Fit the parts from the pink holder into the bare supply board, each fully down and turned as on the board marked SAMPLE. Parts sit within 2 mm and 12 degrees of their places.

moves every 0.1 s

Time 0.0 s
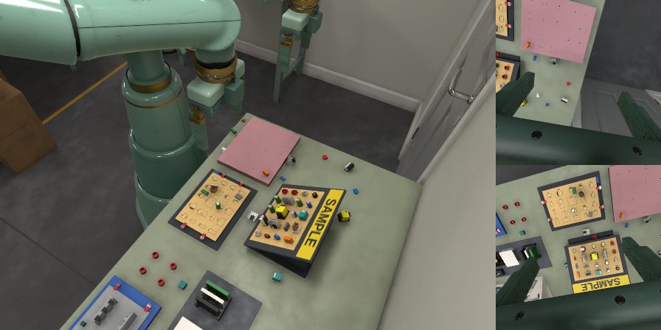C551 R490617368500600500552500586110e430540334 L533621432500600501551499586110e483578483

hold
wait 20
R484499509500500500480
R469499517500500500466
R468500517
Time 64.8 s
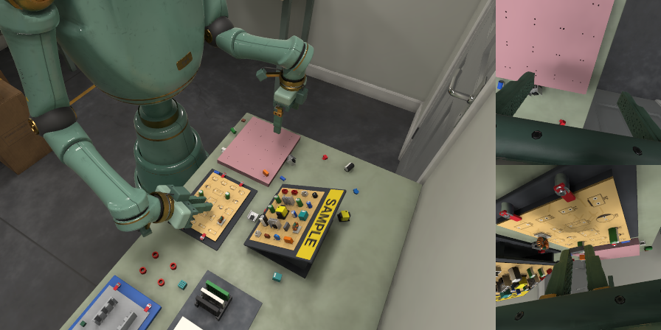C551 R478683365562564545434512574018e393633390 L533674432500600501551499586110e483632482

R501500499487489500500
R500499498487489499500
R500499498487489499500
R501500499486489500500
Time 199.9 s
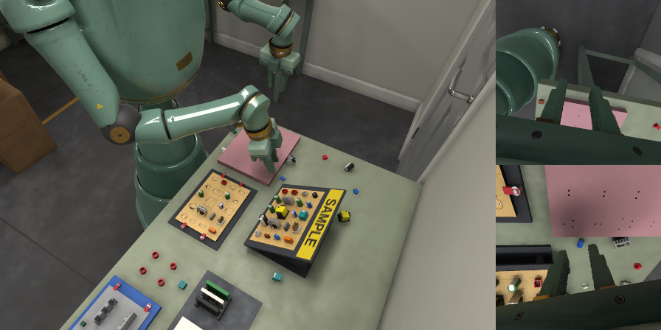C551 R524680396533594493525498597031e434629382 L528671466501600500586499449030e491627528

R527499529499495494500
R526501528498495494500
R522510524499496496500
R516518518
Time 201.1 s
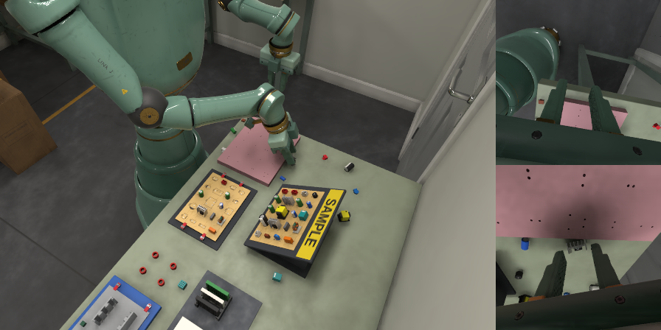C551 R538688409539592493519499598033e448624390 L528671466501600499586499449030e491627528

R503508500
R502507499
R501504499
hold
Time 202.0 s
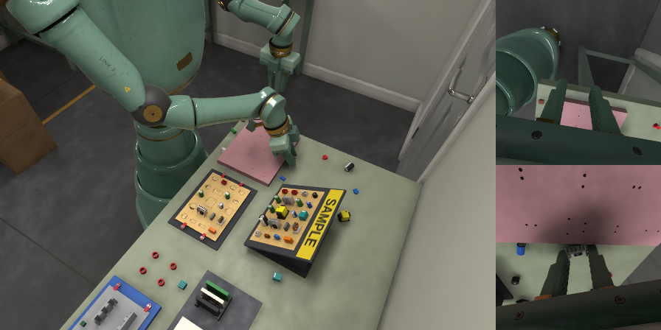C551 R539691409539592493519499598023e449623391 L528671466501600499586499449030e491627528

hold
hold
hold
R500499500500500500495
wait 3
R500491500e500499495
R501483500
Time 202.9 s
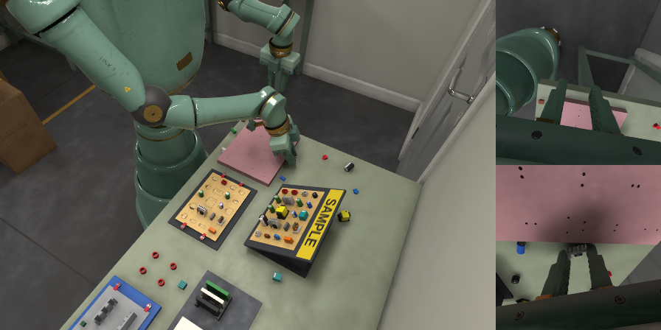C551 R539689409540592493519499598024e449623390 L528671466501600499586499449030e491627528

R500480499
R498481498500499501500
R491488495499494504500
R483495490496489508500
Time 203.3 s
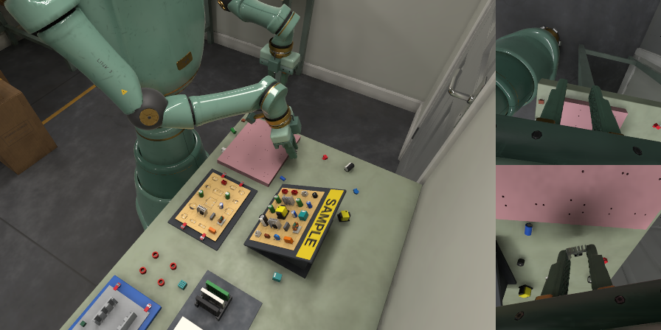C551 R537682408537593494515500599024e448624388 L528671466501600499586499449030e491627528

R478498488495487509500
R477499488496486510500
R477499488496486510500
R477499488495486510500
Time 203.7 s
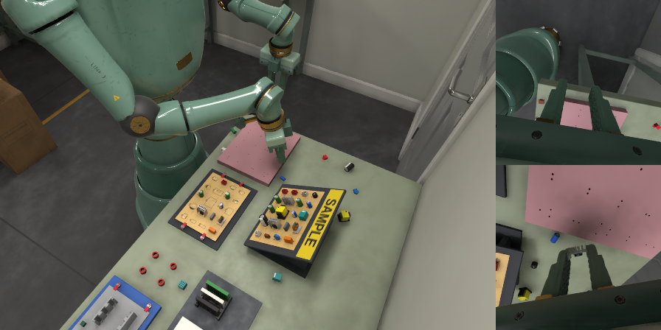C551 R528681403526597495494507600024e444625383 L528671466501600499586499449030e491627528

R477500488495487510500
R477500488495487510500
R477500488495486510500
R477500489496486510500
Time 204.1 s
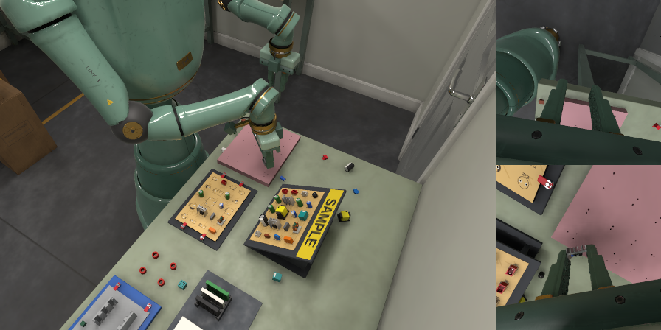C551 R517681397513599491472512595024e441626380 L528671466501600499586499449030e491627528

R477500488496486510500
R477500488495486510500
R477500488495487510500
R477500489495487510500e495500492
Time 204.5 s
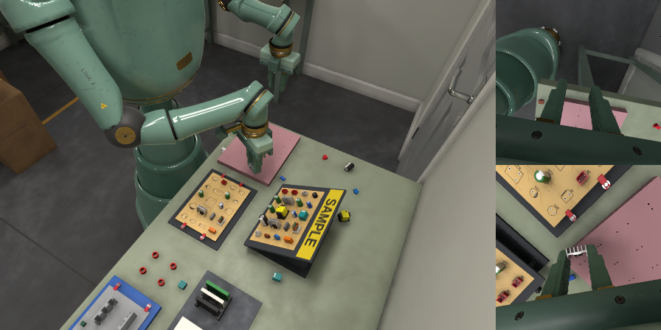C551 R507681392501599486451512586024e438626377 L528671466501600499586499449030e491627528

R477500489495486510500
R477500488495486511500
R477500488495487511500
R477500488495487510500
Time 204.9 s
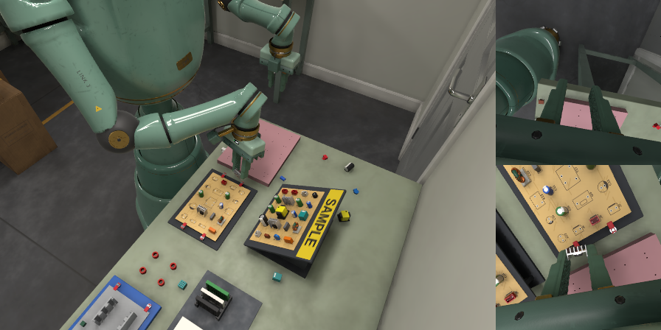C551 R497681387490597478433509574024e435627374 L528671466501600499586499449030e491627528

R477500488496486510500
R477500488495486510500
R478499488495487509500
R479501489496488509500
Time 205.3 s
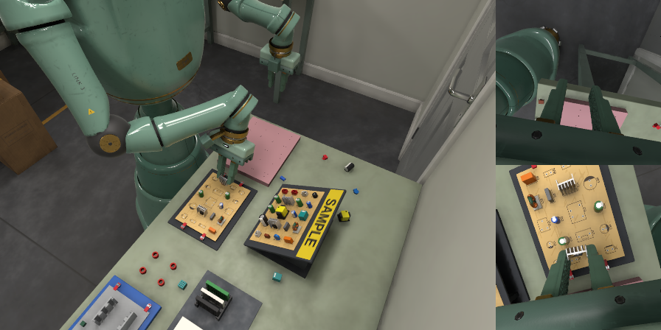C551 R487681382482593469418503557024e430627371 L528671466501600499586499449030e491627528

R487513494497493506500
R496523499
R500517500500499500500
hold
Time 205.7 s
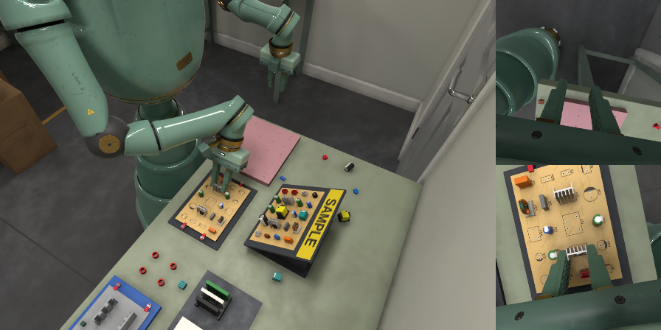C551 R484688380479591465414500551024e430627371 L528671466501600499586499449030e491627528

hold
hold
hold
R499500501
hold
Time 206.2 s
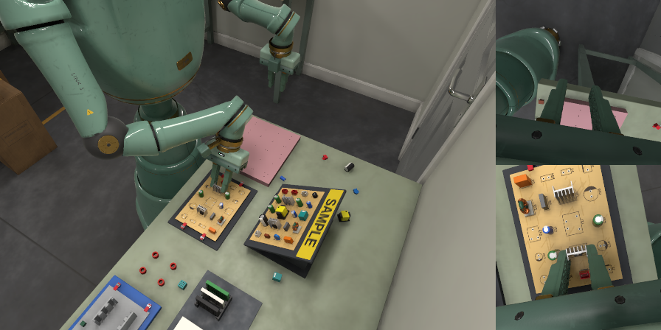C551 R484688381479592465414500551024e430627370 L528671466501600499586499449030e491627528

hold
R500500500
R500501500
R500501500
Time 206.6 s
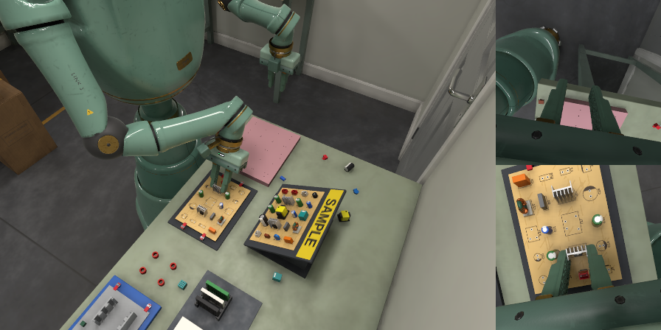C551 R483688381479591465414500551024e430627370 L528671466501600499586499449030e491627528

R500501500
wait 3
R500500500
hold
R500501500
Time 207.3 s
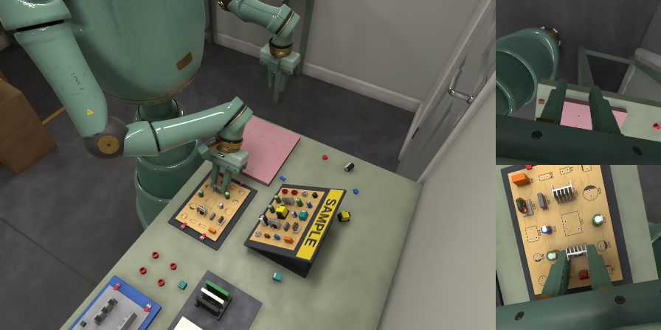C551 R484688381479591465414500551024e430627370 L528671466501600499586499449030e491627528

R500502500
hold
R500501500
R500502500
hold
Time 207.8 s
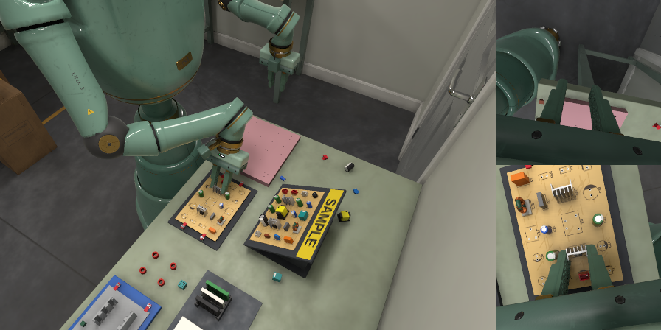C551 R484689381479591465414500551024e430627370 L528671466501600499586499449030e491627528

hold
R500501500500500500514
R500500500500500500504
hold
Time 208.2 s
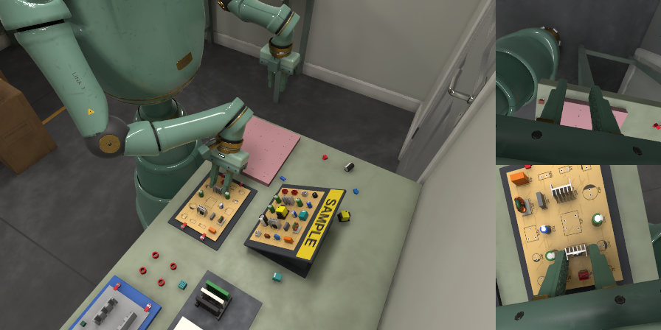C551 R484689381479591465414500551028e430627371 L528671466501600499586499449030e491627528

hold
hold
hold
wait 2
R500489501
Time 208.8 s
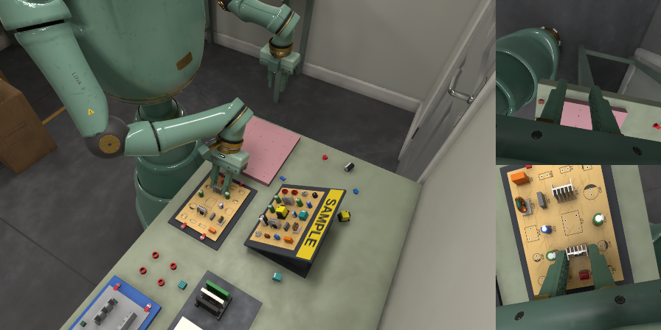C551 R484689381479591465414500551028e430627370 L528671466501600499586499449030e491627528

R502480503501501499503
R506483505503507498500
R509489506504513497495
R511492507504515496500
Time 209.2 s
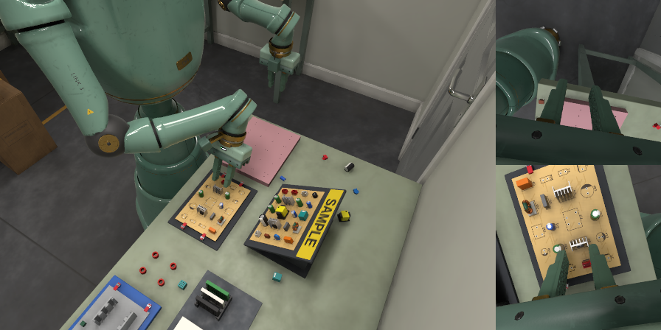C551 R486682382479593471420500560024e430628372 L528671466501600499586499449030e491627528

R511493508505515496500
R511494508505515496500
R512495507505515495500
R513498505503515493500
